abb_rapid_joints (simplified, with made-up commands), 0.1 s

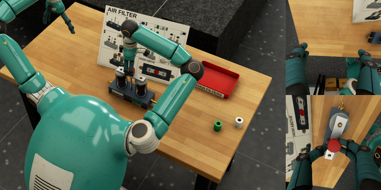R joints 133 42 -61 102 112 -105 -105, 397 9 1021, 0 0 -100, -94 -34 0, 25, tips 0 -21 144, 12 22 146, -12 21 146. L joints 37 137 8 94 -44 100 -71, 401 391 1106, 0 0 -100, 0 -100 0, 126, tips 0 75 145, 12 -74 147, -12 -74 147. Torso joints 355. Base. Camera -653 -660 2337, 55 32 -77, 50 -86 0
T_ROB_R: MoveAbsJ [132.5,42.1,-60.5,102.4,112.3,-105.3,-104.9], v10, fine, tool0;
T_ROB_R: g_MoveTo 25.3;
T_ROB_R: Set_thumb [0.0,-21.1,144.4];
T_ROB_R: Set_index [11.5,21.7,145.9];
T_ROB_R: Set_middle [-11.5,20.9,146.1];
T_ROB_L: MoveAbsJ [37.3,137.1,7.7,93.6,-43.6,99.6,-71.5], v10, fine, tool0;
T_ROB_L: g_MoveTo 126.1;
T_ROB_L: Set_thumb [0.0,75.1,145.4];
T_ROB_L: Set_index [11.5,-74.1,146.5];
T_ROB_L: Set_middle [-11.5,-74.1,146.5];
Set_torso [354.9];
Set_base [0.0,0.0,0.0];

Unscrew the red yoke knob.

T_ROB_R: MoveAbsJ [133.1,42.3,-61.3,102.2,112.7,-104.9,-133.7], v40, fine, tool0;
T_ROB_R: g_MoveTo 8.5;
T_ROB_R: Set_thumb [0.0,-20.1,144.4];
T_ROB_R: Set_index [11.5,20.7,145.9];
T_ROB_R: Set_middle [-11.5,19.9,146.1];
T_ROB_L: MoveAbsJ [37.2,137.0,7.6,93.8,-43.7,99.4,-71.4], v10, fine, tool0;
Set_torso [356.1];
Set_base [-0.1,-0.1,0.0];
